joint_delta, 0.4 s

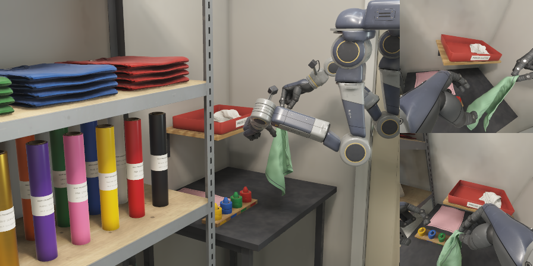R joints -8 5 -20 128 -2 -81 40, 413 -11 1151, 15 46 -87, 99 -6 13, 0, tips 15 36 125, 24 50 126, 4 49 127, -10 43 56, -22 42 51. L joints 10 0 14 108 58 -87 -3, 412 133 1087, -8 -78 -62, -99 10 0, 54, tips 15 -13 124, 23 -82 126, 6 -81 125, -10 -40 66, -21 -39 59. Torso joints 773. Base. Camera -461 1659 1490, 59 -77 -22, -80 -61 -2

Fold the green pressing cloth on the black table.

R475512483487407488588500t502522492i497490496m501489494r500500500l500500500 L507466504461534558469495t500498500i500502500m500503500r500500500l500500500 B500500500
